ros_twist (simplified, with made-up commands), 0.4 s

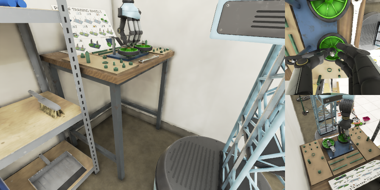R 603 -93 904, 0 0 -100, -99 17 0, 30, tips 0 -27 176, 30 21 178, 0 26 179, -30 20 178. Base. Camera 149 585 1012, 40 -78 -49, -88 -48 3

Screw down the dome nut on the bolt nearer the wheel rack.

twist: {linear: {x: 0.000, y: 0.001, z: 0.000}, angular: {x: -0.01, y: 0.00, z: 1.89}}
gripper: {position: 0.028}
thumb: {thumb_x: 0.000, thumb_y: 0.003, thumb_z: 0.000}
index: {index_x: 0.000, index_y: 0.003, index_z: 0.000}
middle: {middle_x: 0.000, middle_y: -0.005, middle_z: -0.002}
ring: {ring_x: 0.000, ring_y: 0.000, ring_z: 0.000}
cmd_vel: {linear: {x: 0.000, y: 0.000}, angular: {z: 0.000}}
